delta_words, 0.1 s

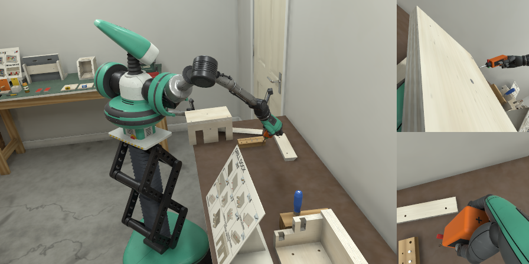R 291 763 1380, -8 76 65, 83 41 -38, 35, tips 6 23 123, 23 71 125, 7 75 125, -10 43 56, -22 41 51. L -3 868 1696, 10 1 -99, -99 1 -10, 13, tips 14 -30 124, 23 -57 125, 5 -58 125, -12 -58 121, -28 -57 109. Base. Camera 971, -4 48 88, 100 8 0

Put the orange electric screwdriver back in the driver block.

R right 28 up 15 near 46 tipnear 5 cw 3 tipright 1 close 15t507533489i498483495m499482494r500499500l501500501 L up 1 near 1 tipaway 0 close 13t505461483i496520491m500510496r500503499l500502499 B500500500
